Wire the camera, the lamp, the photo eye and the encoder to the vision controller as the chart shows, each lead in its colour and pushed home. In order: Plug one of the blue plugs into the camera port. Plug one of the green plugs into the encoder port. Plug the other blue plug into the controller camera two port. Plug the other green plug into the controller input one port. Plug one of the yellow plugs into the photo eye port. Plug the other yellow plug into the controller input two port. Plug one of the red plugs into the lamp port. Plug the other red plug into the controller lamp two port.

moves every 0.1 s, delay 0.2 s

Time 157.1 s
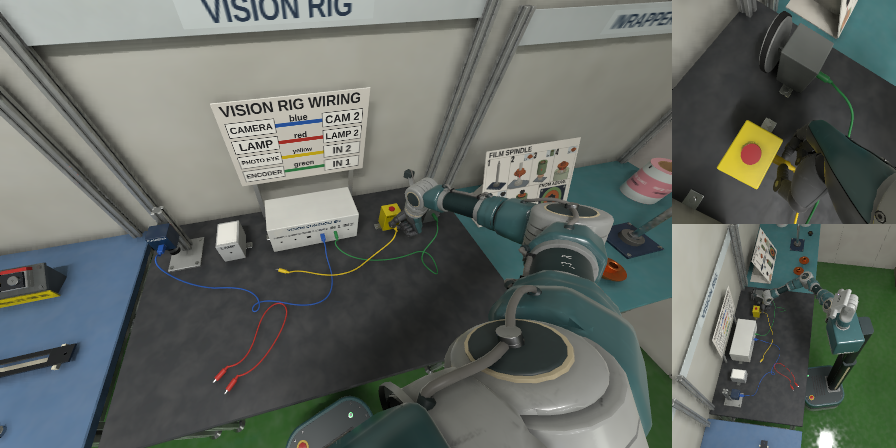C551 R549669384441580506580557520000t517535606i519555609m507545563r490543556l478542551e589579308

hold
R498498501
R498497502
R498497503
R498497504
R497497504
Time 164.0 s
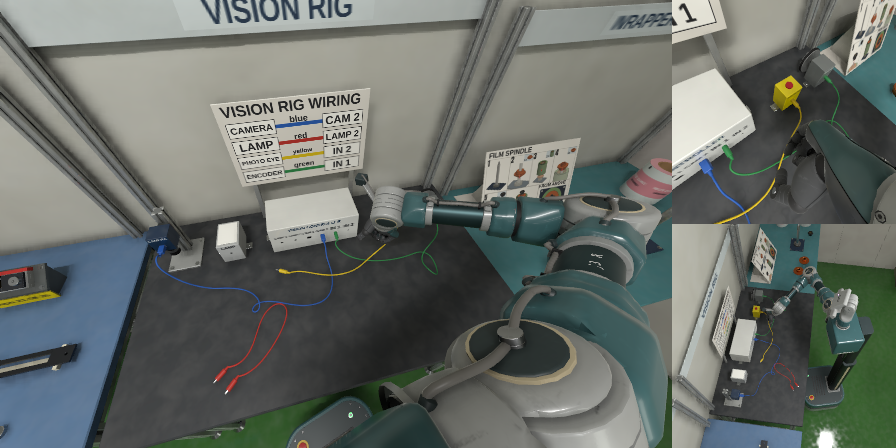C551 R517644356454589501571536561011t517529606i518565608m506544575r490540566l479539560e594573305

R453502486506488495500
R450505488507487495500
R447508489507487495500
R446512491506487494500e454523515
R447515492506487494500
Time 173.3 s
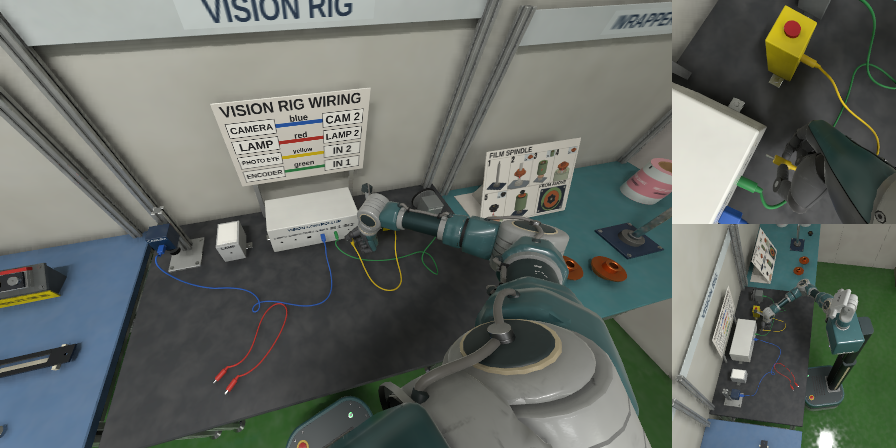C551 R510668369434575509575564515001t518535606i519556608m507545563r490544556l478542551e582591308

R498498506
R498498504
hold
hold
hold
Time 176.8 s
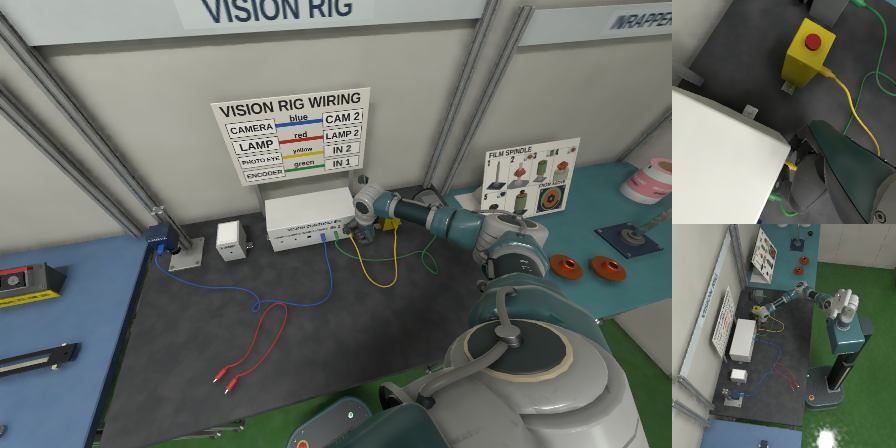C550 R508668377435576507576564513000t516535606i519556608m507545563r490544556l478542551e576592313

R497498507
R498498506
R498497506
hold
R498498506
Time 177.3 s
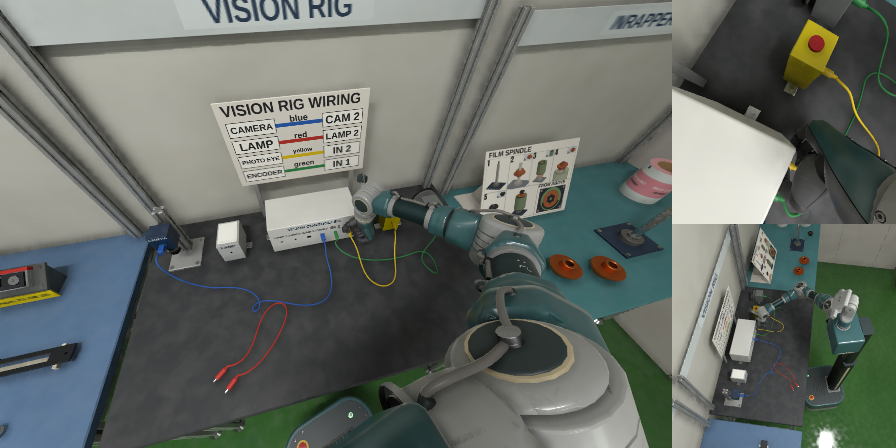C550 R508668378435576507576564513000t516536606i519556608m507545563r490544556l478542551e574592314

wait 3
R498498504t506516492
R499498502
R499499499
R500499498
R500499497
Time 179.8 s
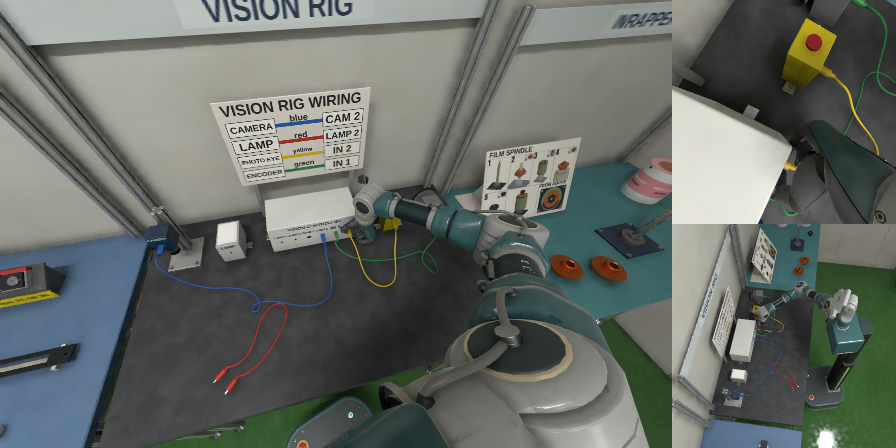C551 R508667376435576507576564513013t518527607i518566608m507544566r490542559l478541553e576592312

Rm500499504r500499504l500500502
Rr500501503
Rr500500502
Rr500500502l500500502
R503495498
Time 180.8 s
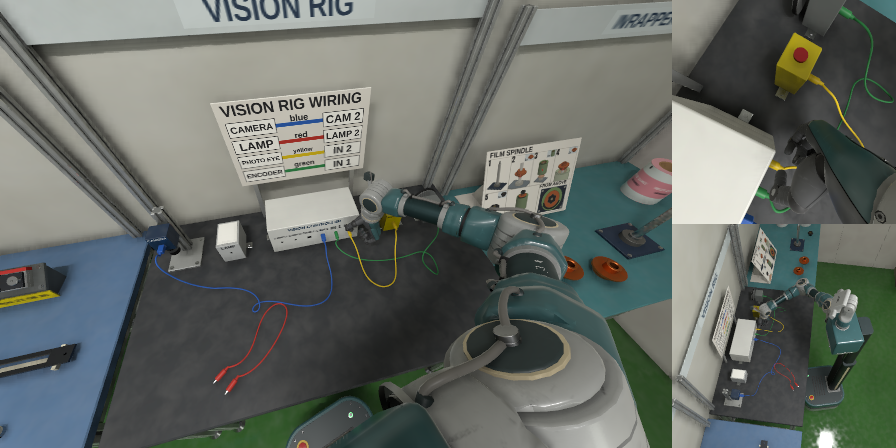C551 R513662373435576507576564515013t518527606i517567607m507543574r490540566l479540559e581589310

R513481475504489500500
R504487478505486499500
R500492483504488499500
R499497491502493500500
R500499497
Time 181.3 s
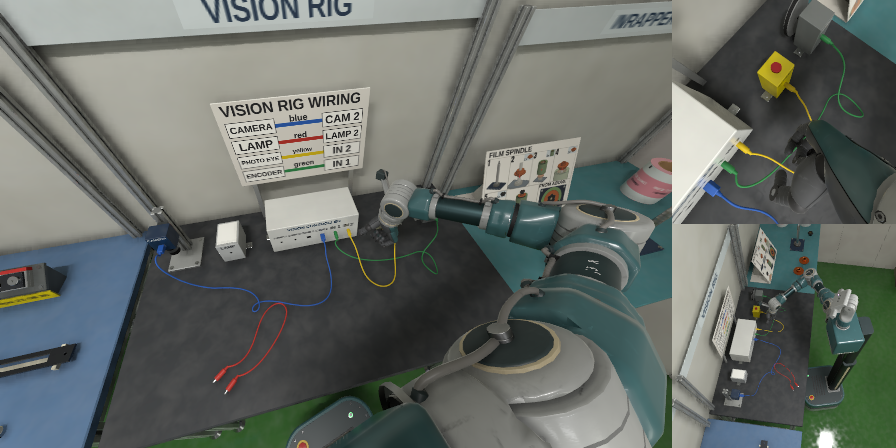C551 R520651361435576501572561533013t518527606i517567607m507543574r490540566l479540559e595575303

hold
hold
R491498492502496500500t500501500
R481495485503492500500t500504499i500497499r500500499
R471493477505488500500t500502500i500498500r500499500
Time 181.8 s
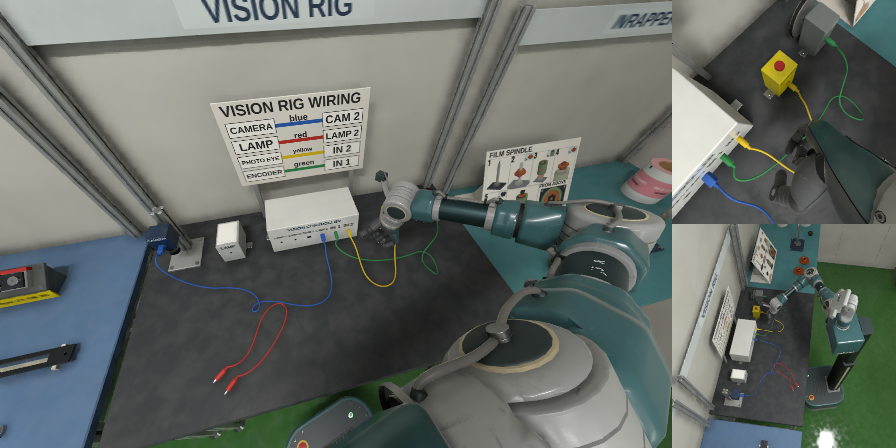C551 R520650359435576499570561537013t518527606i517567607m507543574r490540566l479540559e596574302

R467492472506485499500t500502500i500498500r500500499
R465493469507483499500t500505498i501495498m500500498r500500498l500500498
R465494470507483500500t500499500i500499500m499500501r500501500l500499501e492508505
R465496470507483500500t500502499i500497499m500500499r500500499l500499500
R465496470507482500500t500498502i500501502m500500502r500500501l500500501
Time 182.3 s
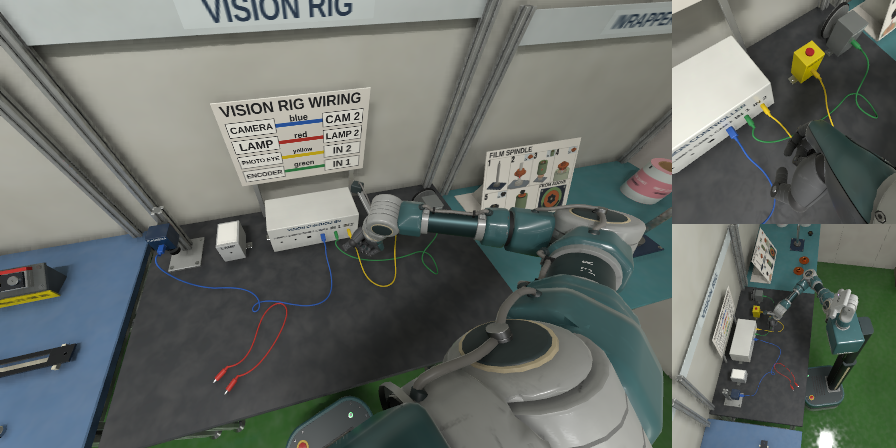C551 R505647347437577490559555559006t518531605i518563606m507543573r490540565l479540558e594577303

R466497470506482499500t500501500i500499500m500501500
R467498471506483499500t500499501i500501501m500500501r500500501l500500501
R468498471507483500500
R469498470507483500500
R470499470507483500500e483514507
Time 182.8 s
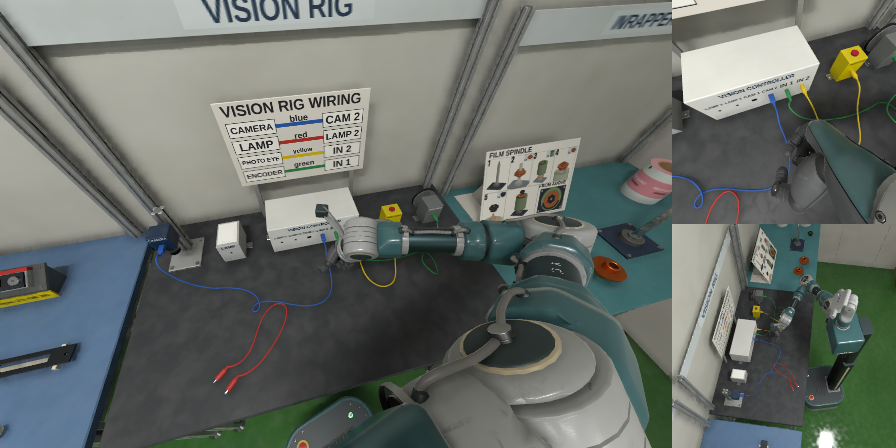C551 R488646332443580480537546580007t518531606i518563607m506543574r490540566l479539559e588585306

R471498471507483500500
R473498472506483499500
R473498472506483499500
R473500472507483500500
R473501472507483500500
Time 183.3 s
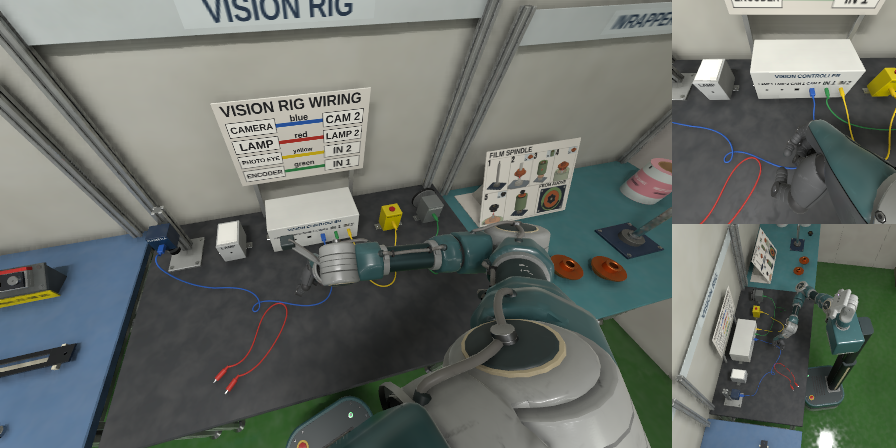C551 R473645317451583474510536593008t518530606i518563608m506543574r490540566l479539560e578594310

R474502471506483499500
R474503471506483499500e477511505
R475504471507483500500
R476505470507483500500
R477506470507483500500
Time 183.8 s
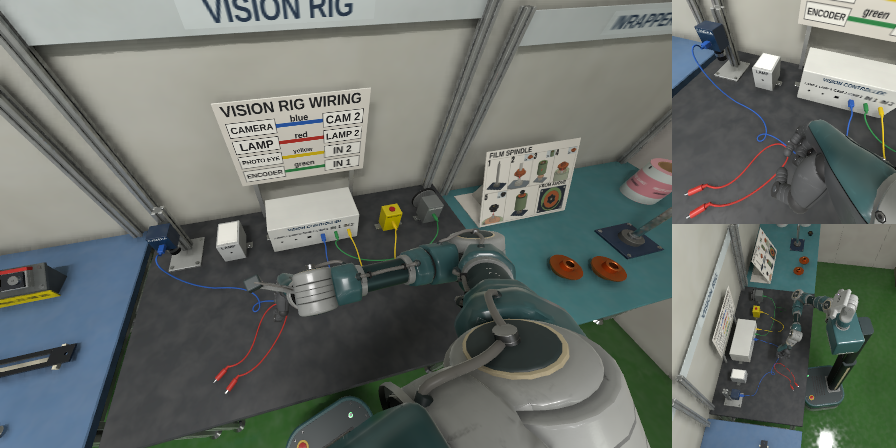C551 R460647303460587470481524595008t518530606i518563608m506543574r490540566l479539560e566602312

R476507471507483500500
R477509472507483500500e475508503
R478510472506483499500
R480510473506483499500
R480510474507483500500
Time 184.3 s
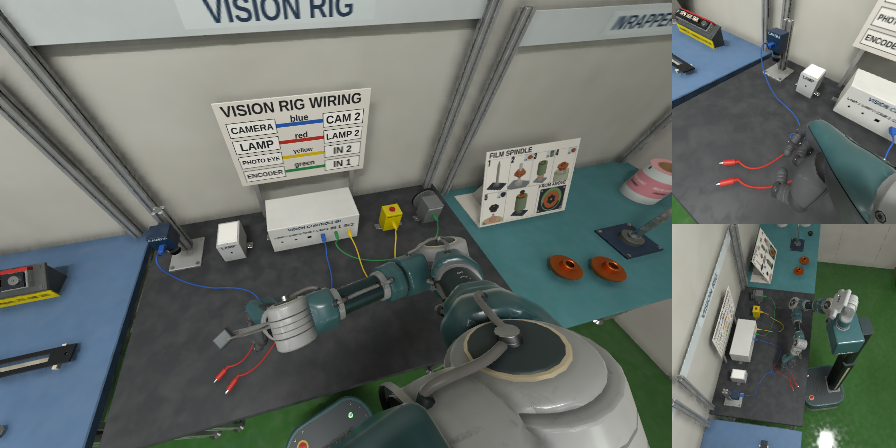C551 R448651288470591470452513587008t518530606i518563608m506543574r490540566l479539560e553608313

R482511476507483500500
R484512478507483499500
R486514481506483499500
R488517483506483500500e485498503
R489525486505486500500
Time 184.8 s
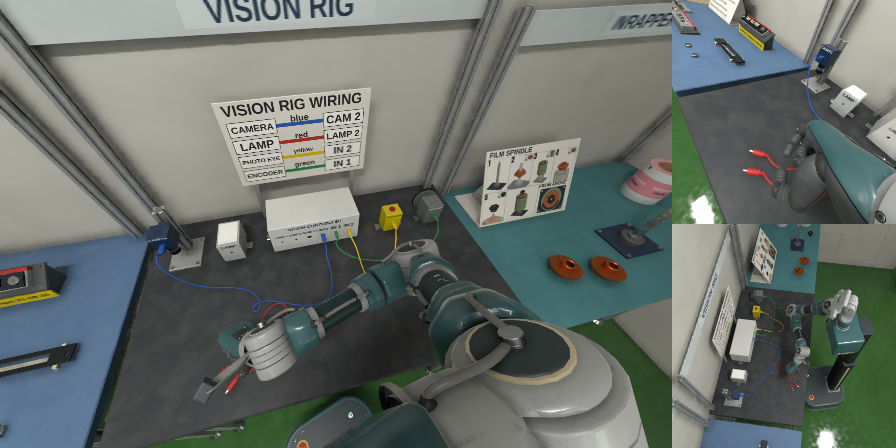C551 R439657277481595474428504569008t518530606i518563608m506543574r490540566l479539560e540612313

R490533488504490500500
R494533490503493500500
R497526492502495500500
R499514495
hold
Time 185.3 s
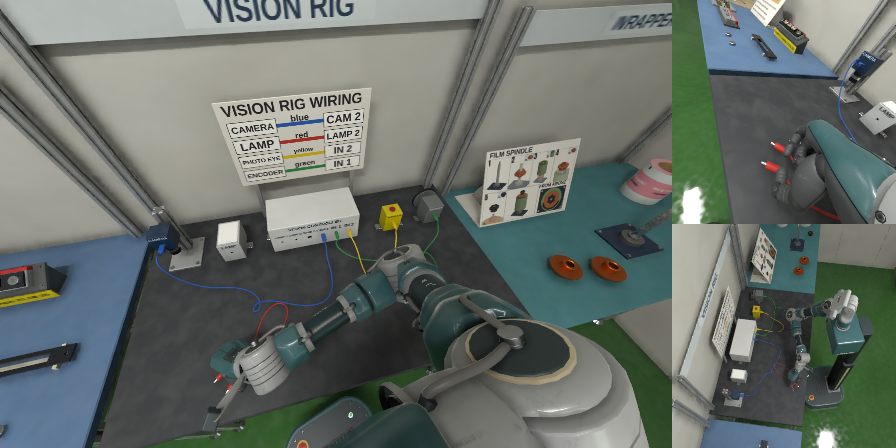C551 R435671271486597478415500553008t518530606i518563608m506543574r490540566l479539560e534614311

hold
hold
R499503499
R499507499e499499500
R500509499
R500508499
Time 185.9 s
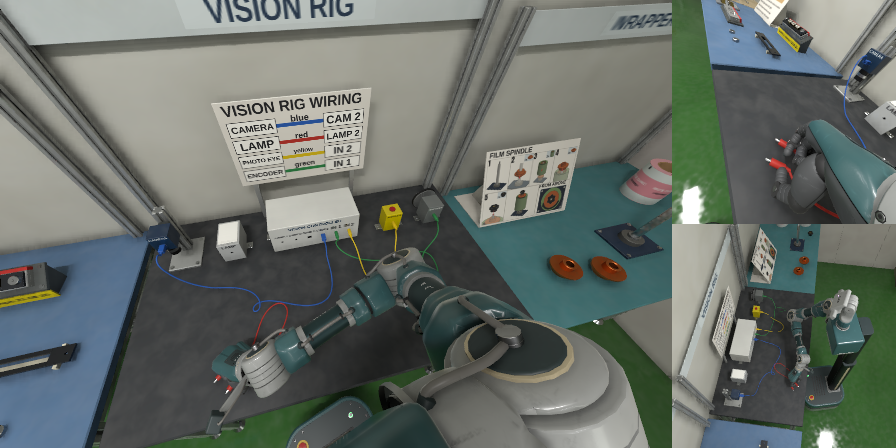C551 R435674270487597478415500552008t518530606i518563608m506543574r490540566l479539560e534616309

R500508498
R499507498
R499506499
R500505499
R500503499
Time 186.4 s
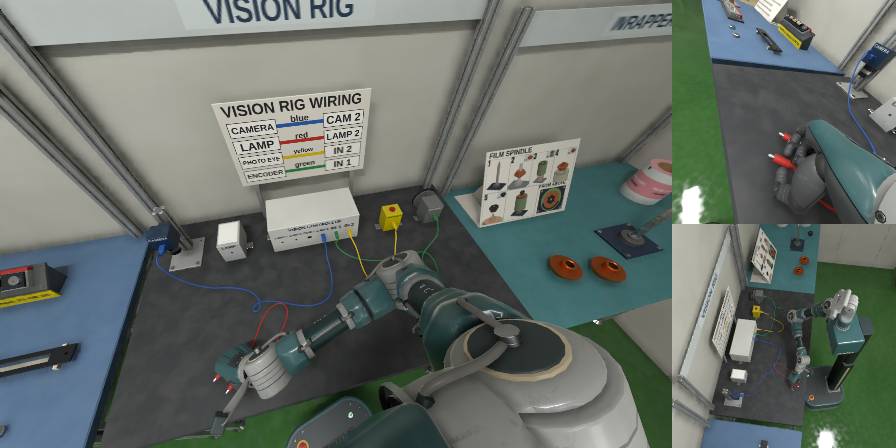C550 R435679270487597478415500552008t518530606i518563608m506543574r490540566l479539560e534617308

hold
hold
Rt500505500i500495500
hold
hold
Ri501495500
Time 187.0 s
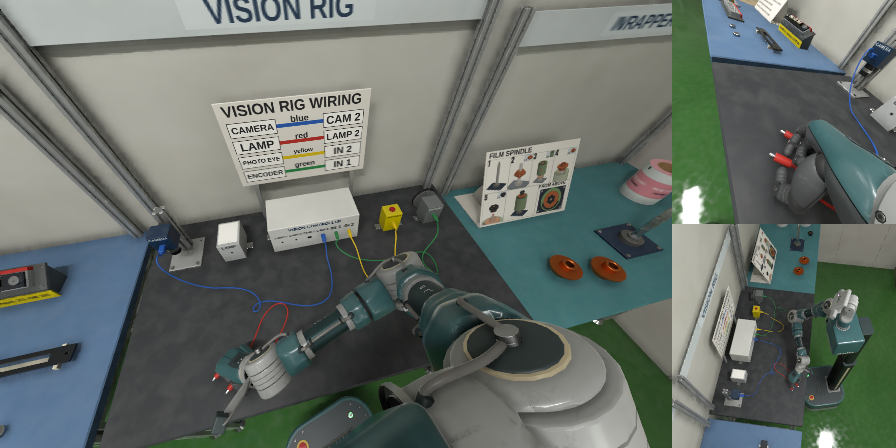C550 R435680270486597478415500552007t518531606i518563608m506543574r490540566l479539560e534617308

Rt500498499i500499499l500500499
Rt500501499i501497498m500500497r500500497l501500498
Rl501500497
Rt500503499i500497499m500500497r500500497
R500499499t500503499m500500497r500500497l501500497
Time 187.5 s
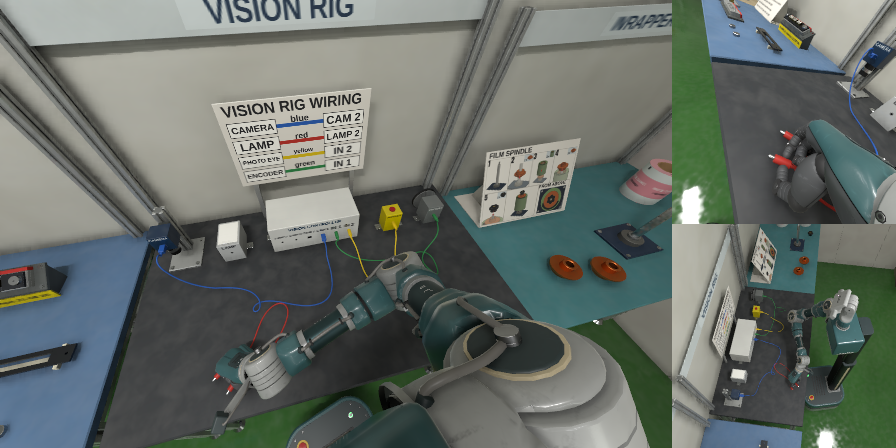C551 R435680270486597478415500552002t518533606i518558607m507543574r490540565l479539559e534617308

R499496499i500497499m500500497r500500497
R499492499m500500497r500500497l500500498
R499490499t500501500i500498500m500500497r500501498l500501499
R500490499m500501498
R500491499m500501500l500501500
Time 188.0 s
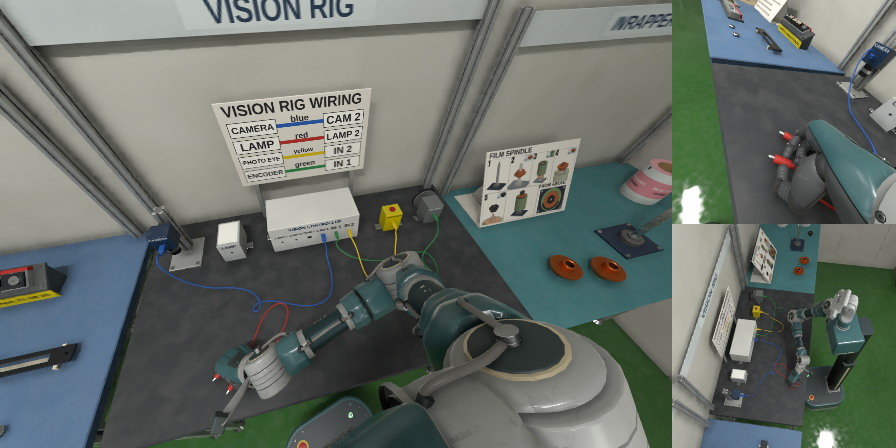C551 R435678270487597478415500552001t518534606i518558607m507543568r490540561l479539555e534617308

R500493499t500502499i500497499r499501500
R499496499
hold
hold
hold
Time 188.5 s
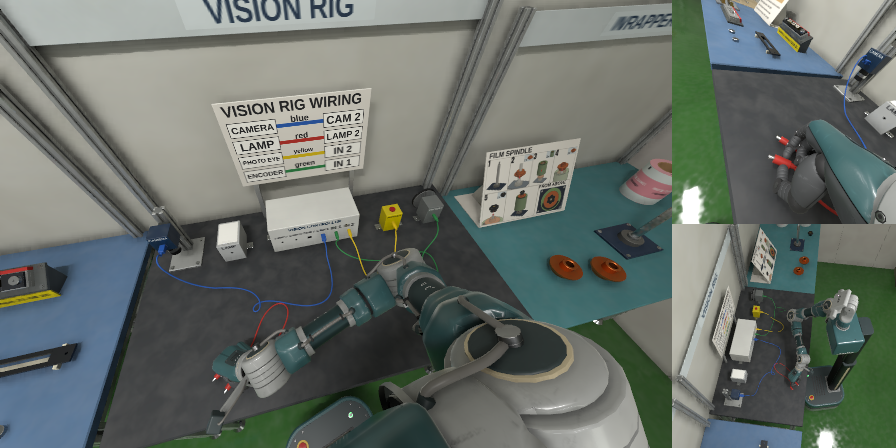C551 R435674270486597478415500552002t518534606i518558608m507544567r490541560l479540554e534616309

R501490500499503500500t501505498i501495497e501496505
R502479502498506500500t501507497i501493496m500500499r500500499l500500499
R504470506496509501500t501508497m500500497r500501498l500501498
R505469508495511501500i501493496r500501497
R506476510494513500500m500500497l500501498
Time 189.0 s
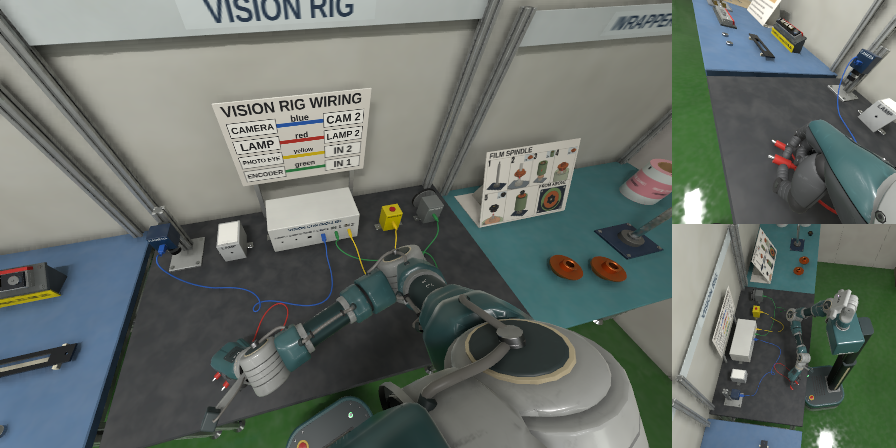C551 R435668271485596477418501557001t518535606i518557608m507544567r490541559l478540554e534615310

R505484510494514500500t501509496i502491495m500501498r500501498e508499500
R505489511494515501500t501507496i502492496l500501498
R505490512494515501500t501507497i501493497
R505491512493515501500
R505491512493515501500i501493496
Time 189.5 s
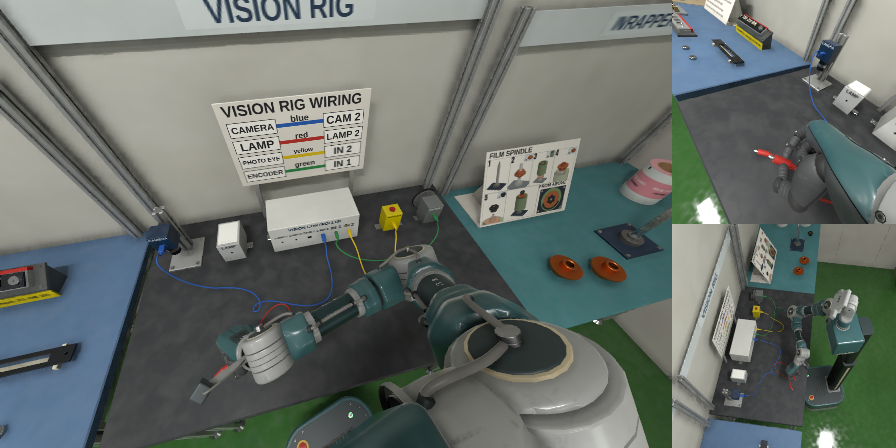C551 R438658277476593471434507575001t518535606i519557608m507545563r490543556l478542551e539614311

R505492513494516500500e507500499
R504493514494516500500
R503493515494515501500
R504494515494515501500
R504494515494515501500
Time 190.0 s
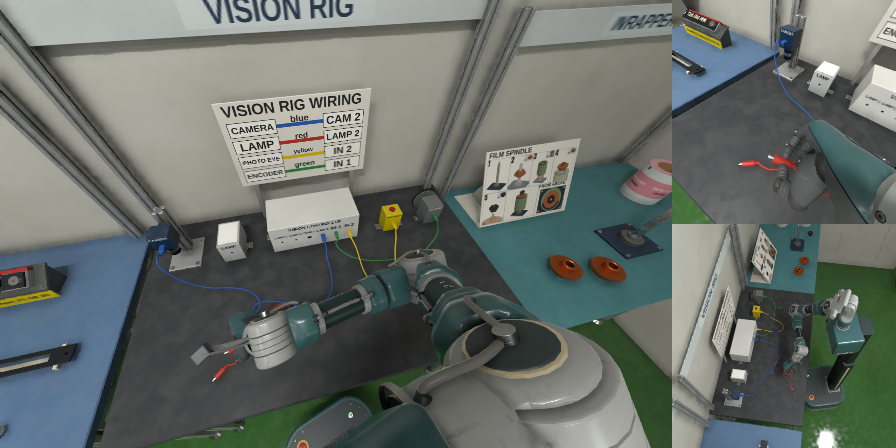C551 R440654285467589468457516589001t518535606i519557608m507545563r490543556l478542551e544615309

R503495515493515500500
R502496515493515500500
R501497515494515501500e501501500
R500497514494515501500
R499497514494515501500
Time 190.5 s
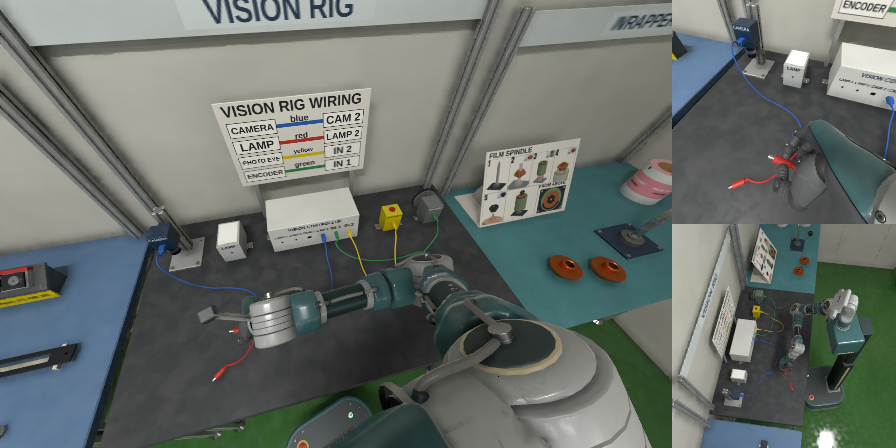C551 R442651293456584467482528594001t518535606i519557608m507545563r490543556l478542551e546616307

R497498513493515500500
R496498513493515500500
R495498513494515501500
R495499513494515501500
R494500512494516501500e491503497
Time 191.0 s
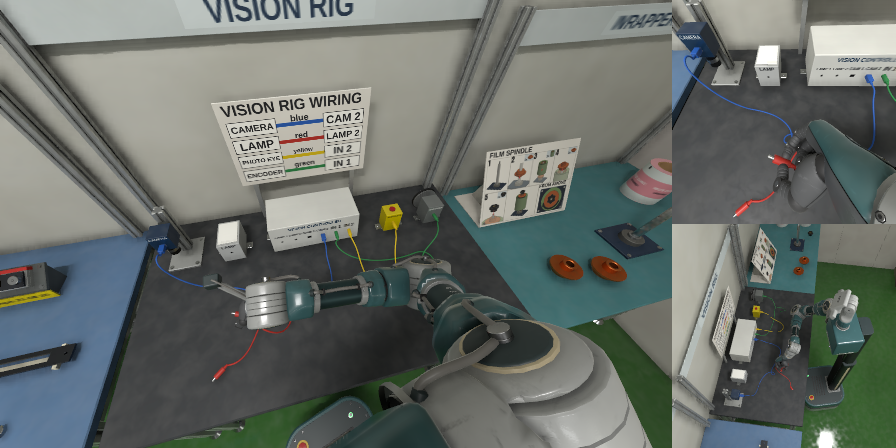C551 R440649301447579471508539592001t518535606i519557608m507545563r490543556l478542551e544617306

R493501511494516501500
R491502510494515501500
R491503510493515500500
R490503511493515500500
R489503512494515501500
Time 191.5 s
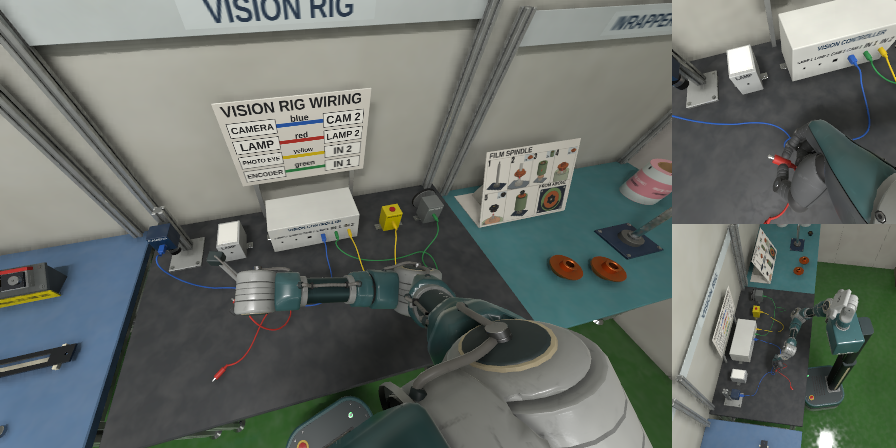C551 R437650308438575478531550581001t518535606i519557608m507545563r490543556l478542551e539620304

R488503513494515501500
R488503513494515501500
R488504513494516501500e482502497
R488505512494516501500
R487505513494515501500
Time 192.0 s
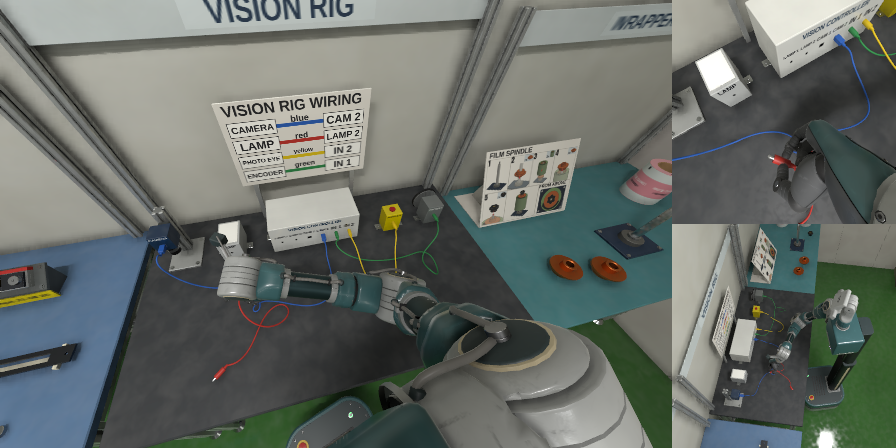C551 R431652315432572487550559563001t518535606i519557608m507545563r490543556l478542551e531623300

R486506514493515501500
R486507515493515501500
R486508515494515500500
R487509516494515500500
R487509518494515501500
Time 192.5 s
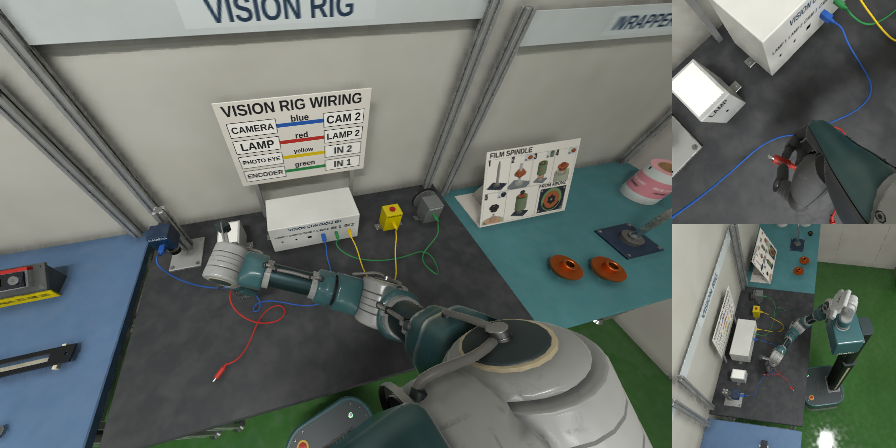C551 R424655324429570497564566539001t518535606i519557608m507545563r490543556l478542551e521624298

R488510520495514501500e481494502
R488512521495512501500t502508497i501492496
R489517524496509501500t502509496i501491495
R490521526498506500500t503511495i502489494
R492520522499504500500t502512493i503488493
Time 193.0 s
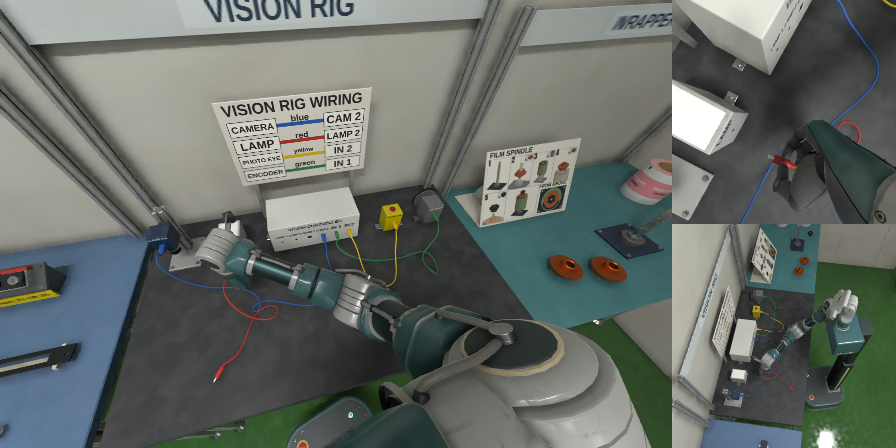C551 R418661335428569507570570515001t518535606i519557608m507545563r490543556l478542551e511621298

R495515516499503500500t502514492i503487491
R498507508t502515491i503485490
Ri503486491
R500499499t501511495i502489494m500500499
Rt500506497i501493496r500501499
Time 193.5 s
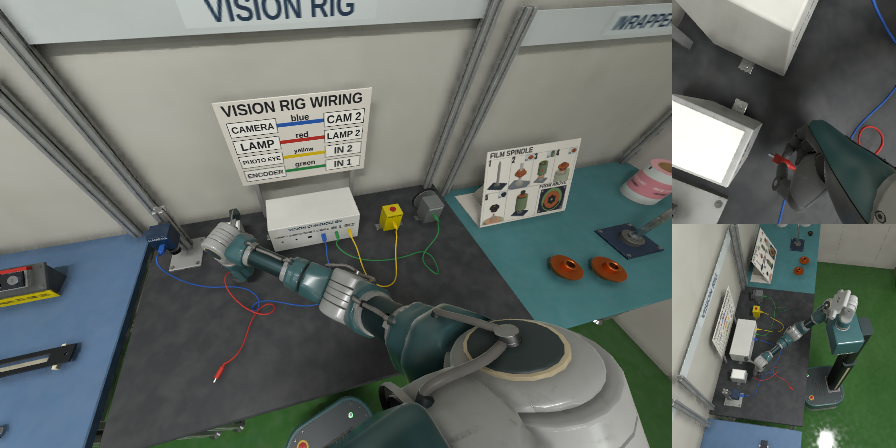C551 R415669344429570510570571510000t519536606i519556608m507545563r490543556l478542551e504618299

hold
hold
hold
R499499501
R498499504501499500500
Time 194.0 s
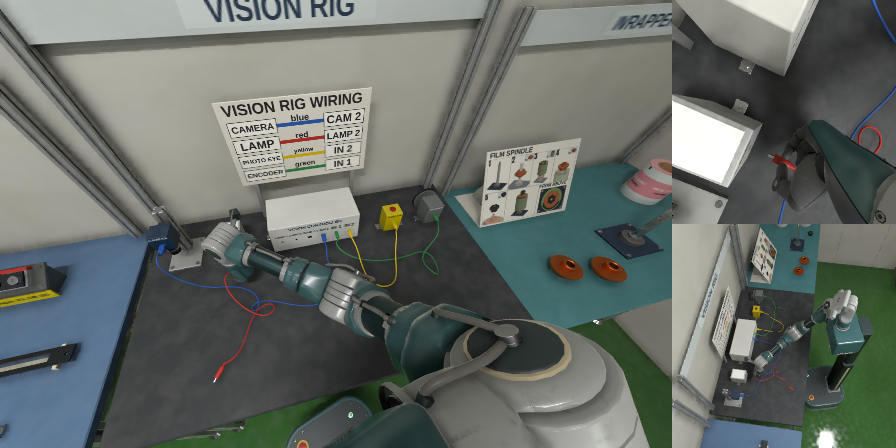C551 R415669344429570510570571510001t519535606i519556608m507545562r490544555l478542550e504618299

R497499507501497500500
R498499508501496500500
R498499508502497500500
R498499508502497501500
R498499506501497501500
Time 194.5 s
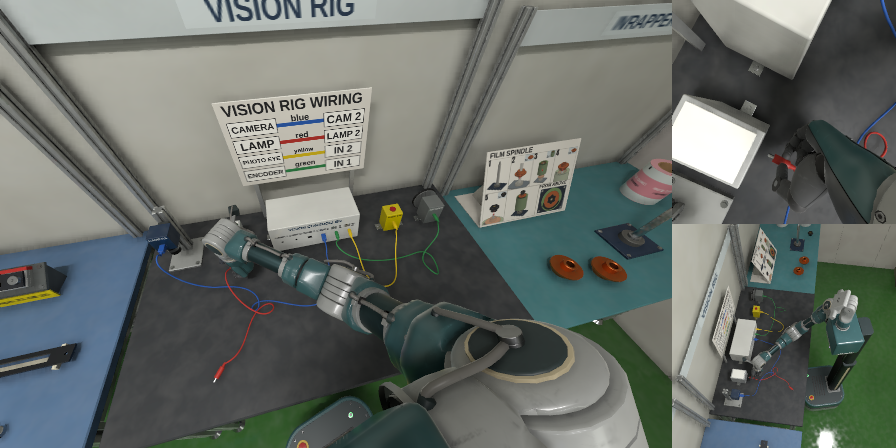C551 R414669348428569508570570513001t519535606i519556608m507545562r490544555l478542550e503616300

R499500505501498500500
hold
hold
hold
hold
hold
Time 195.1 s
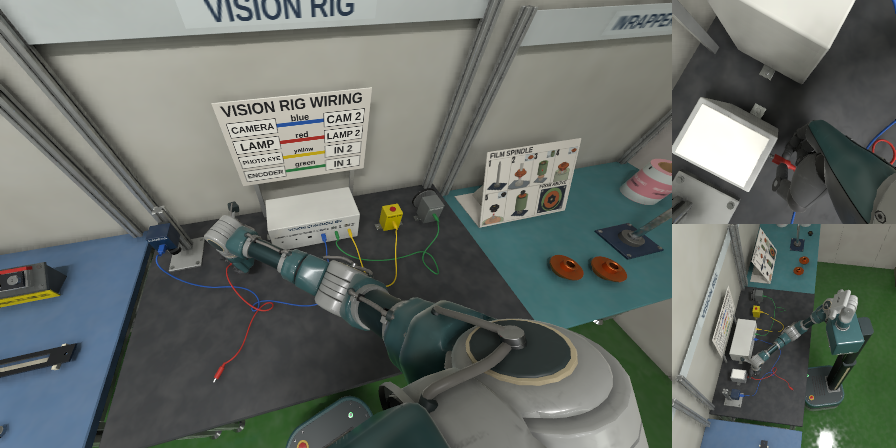C551 R413669351428569507569571517001t519535606i519556608m507545562r490544555l478542550e502615301

hold
hold
R500499499
R501499499499501500500
hold
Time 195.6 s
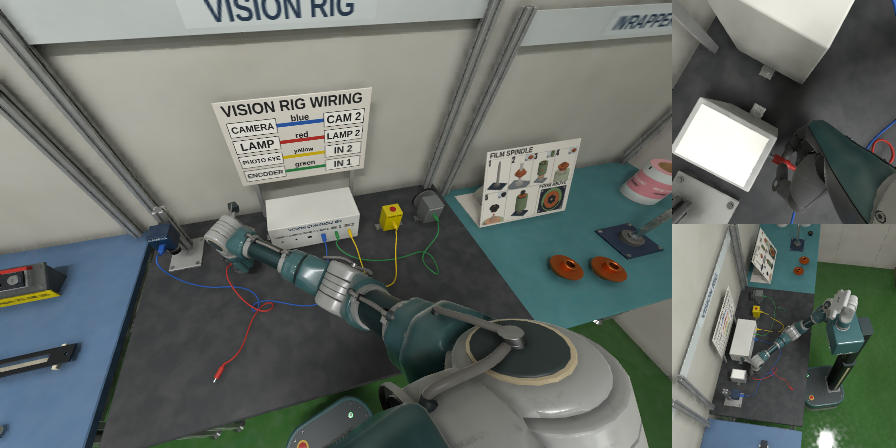C551 R413669351428569507569571517001t519535606i519556608m507545562r490544555l478542550e502615301

R500499500
R499499500
R498499500
R499499500
R499499501
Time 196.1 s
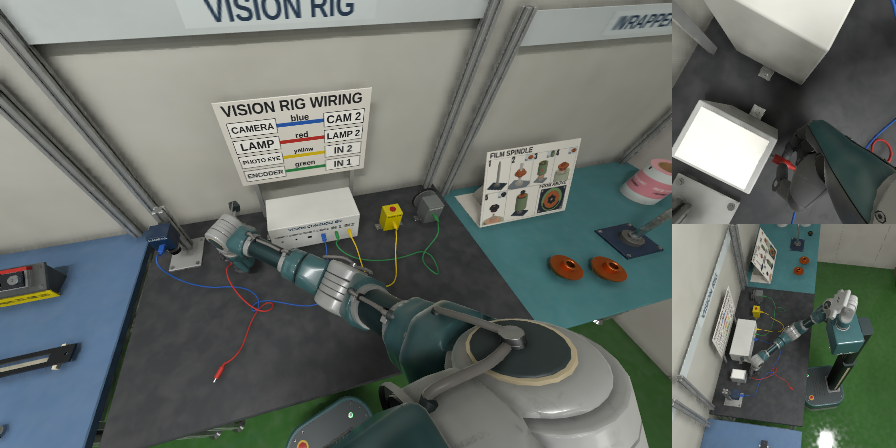C551 R413669351428569507569571516001t519535606i519556608m507545562r490544555l478542550e502615302

R500499501
R499499501
R499499502t500508497m500500501r500499500
R499499502t501509496i502491495
R499500503t501511495i502489494
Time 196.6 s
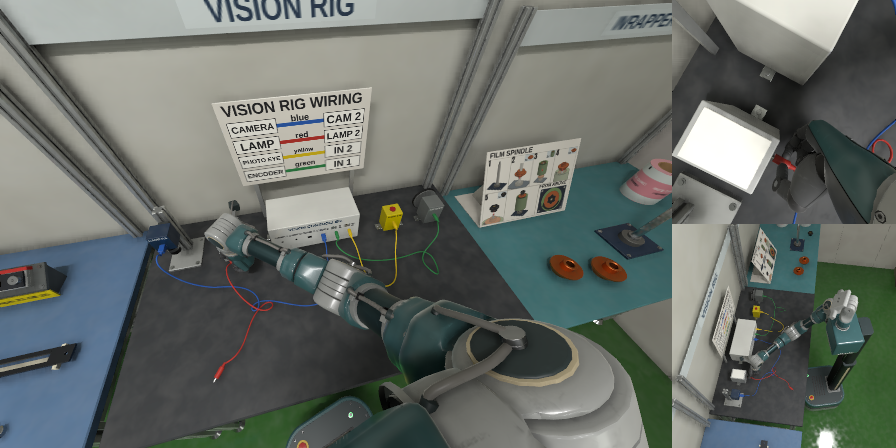C551 R413669352428569507569571516001t519535606i518556608m507545562r490544555l478542550e501614302

R499500503t502512494i503488493
Rt502514492i503486491
Rt502515492i503485490
hold
Ri503485490
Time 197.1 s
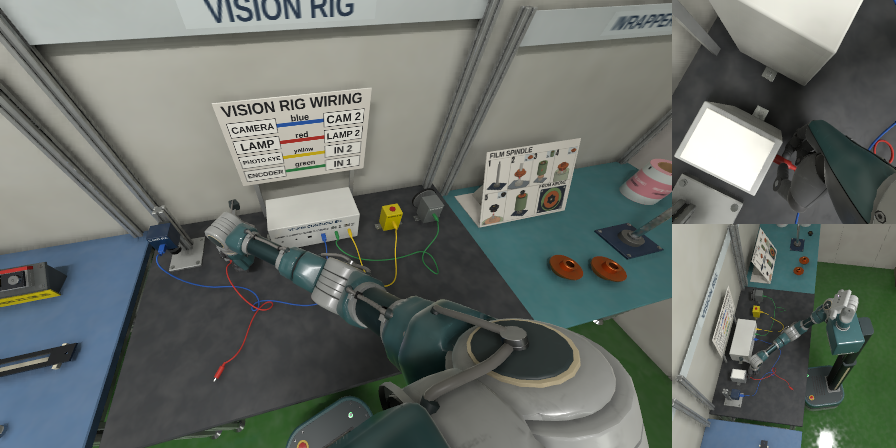C550 R413669353428569507569571516000t518536606i518557608m507545563r490543555l478542550e500613303

hold
hold
R500498502
R499498503
R499498504
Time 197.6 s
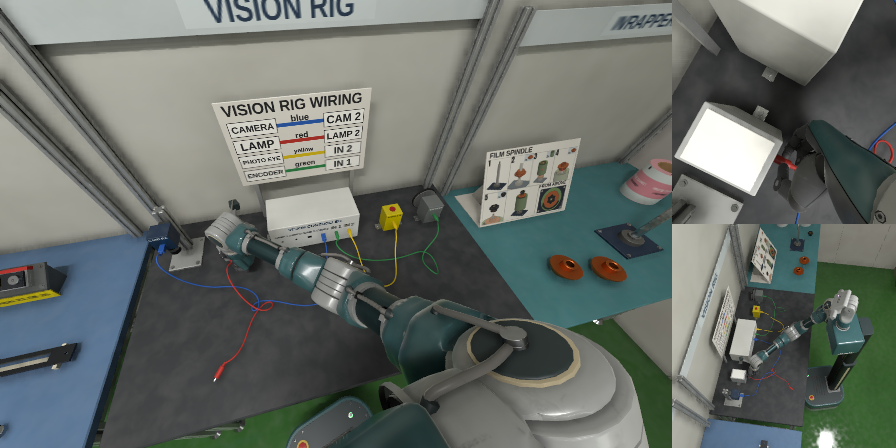C550 R413669353428569507569571516000t518536606i519557608m507545563r490543555l478542550e500613302

R499498505
R499498506501500500500
R498498506
R498498507
R498498507
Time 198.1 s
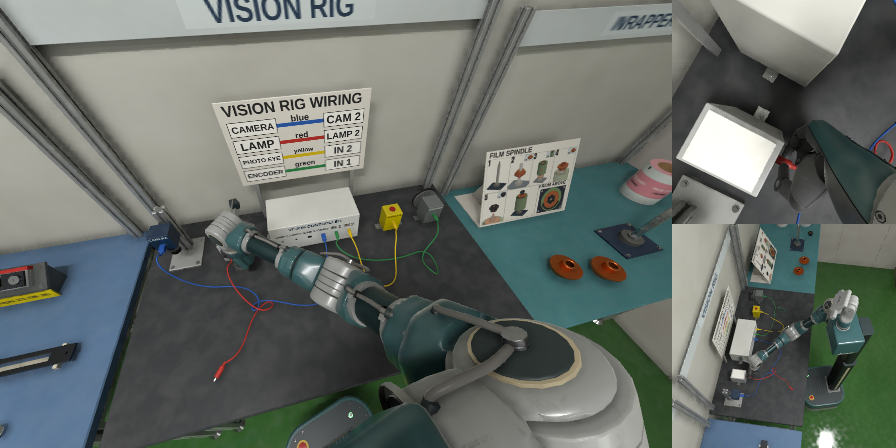C550 R413669354428569507569571516000t517536606i519557608m507545563r490543555l478542550e499613303

R498497506
R498497505
hold
hold
hold
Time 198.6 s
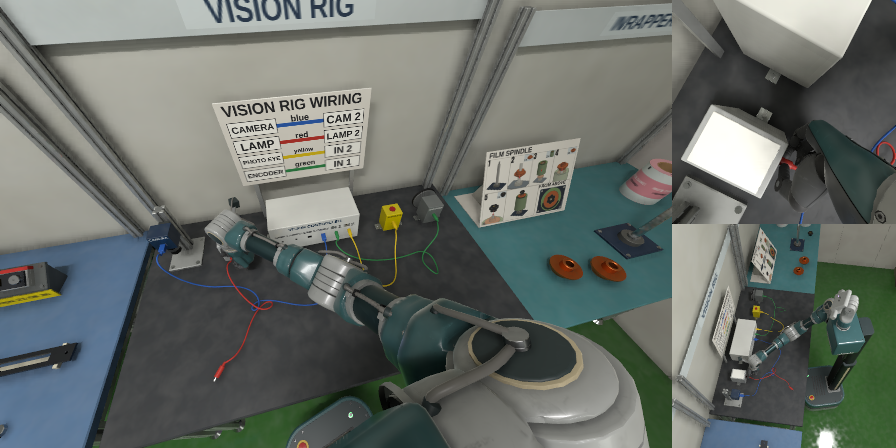C550 R412669355428569507569570516000t516537606i519557608m507545563r490543555l478542550e498612304

hold
Rt505514492
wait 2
R499498503
R499498501
R500499499e502498503
R501499497
R501499496
R501499496
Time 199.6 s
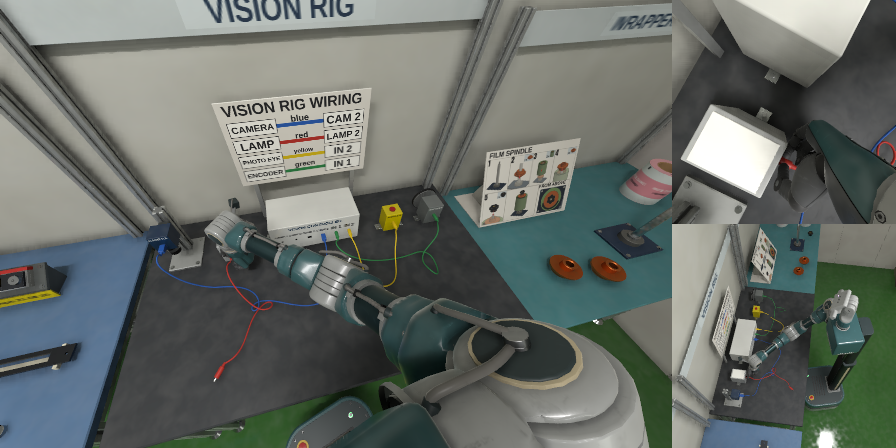C550 R412669354428569507569570516000t517536606i519557608m507545563r490543555l478542550e499612303

R501499496t503510495i502488493m500500499
Rt503508496i502490494
Rt503510495i502489493
Rt502512494i502487492
Rt501510495i500488492
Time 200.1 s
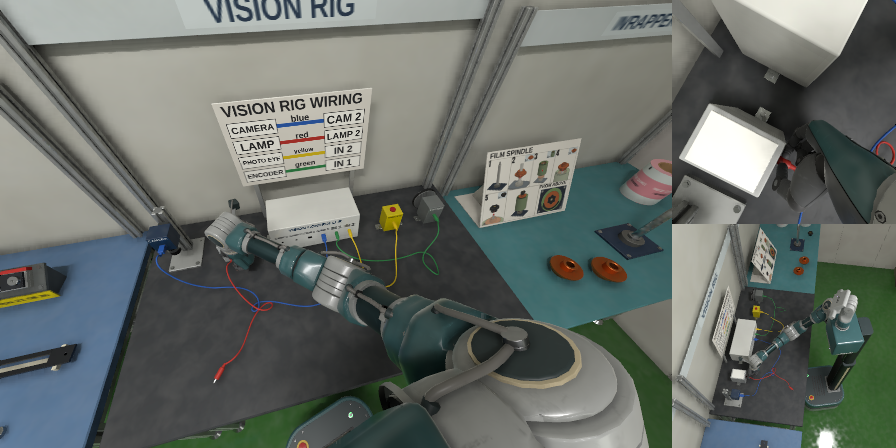C551 R413669353428569507569571516000t519536606i520557608m507545562r490543555l478542550e501613303

Rt501512494i501487491
Rt502513493i503486491
Rt502515492i503485490
Rt502511494i503489493
Rt501504498i501496498
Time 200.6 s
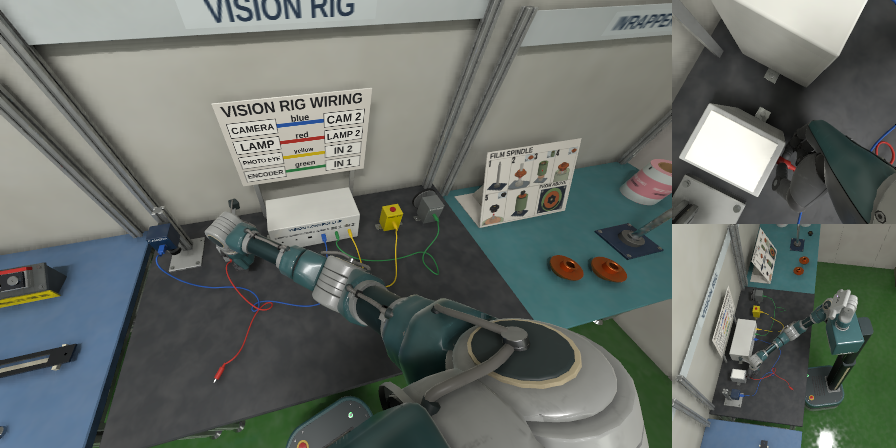C551 R413669353428569507569571516000t519536606i518556608m507545562r490543555l478542550e501613303

Rt500499500i499500500
Rt499498500i497501499
Rt499498500i499502499
Rt499497501i499502499
Rt499495500i498507500m500499502r500499502l500499501
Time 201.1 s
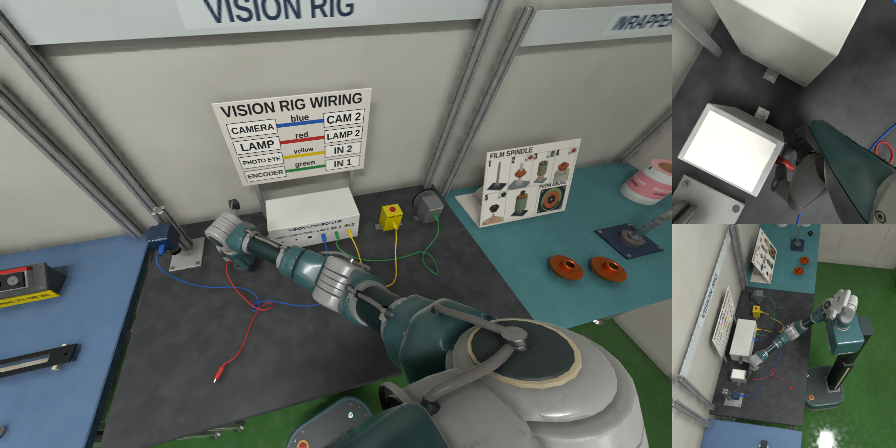C551 R413669353428569507569571516003t520534606i519558608m507545562r490543555l478542550e501613303

Rt499493500i498508500m500499506l501497503
Rt499495500m500500507r500499505l500498504
Rm500500506r500499504l501498506
Rt499500500m499500506r500499507
Rt499500500l501500504
